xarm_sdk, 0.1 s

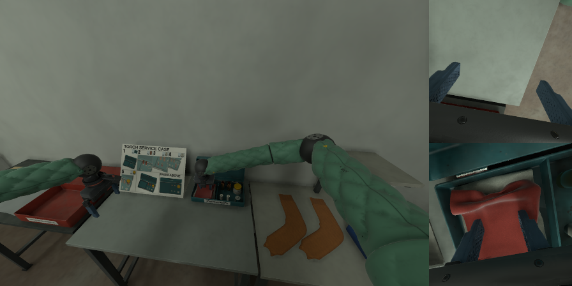R 793 25 45, 25 -4 -97, -18 -98 0, 50. L 602 460 172, 0 0 -100, -98 18 0, 110. Camera 154 1 721, 87 -4 -49, -5 -100 0
right.set_servo_cartesian([792.8, 25.2, 44.8, -179.8, -14.8, -10.5])
right.set_gripper_position(384)
left.set_servo_cartesian([602.2, 459.9, 172.4, -180.0, 0.2, -100.5])
left.set_gripper_position(850)

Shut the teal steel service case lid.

right.set_servo_cartesian([796.9, 25.0, 44.2, -179.8, -14.8, -10.4])
left.set_servo_cartesian([602.3, 459.9, 172.4, -180.0, 0.2, -100.5])
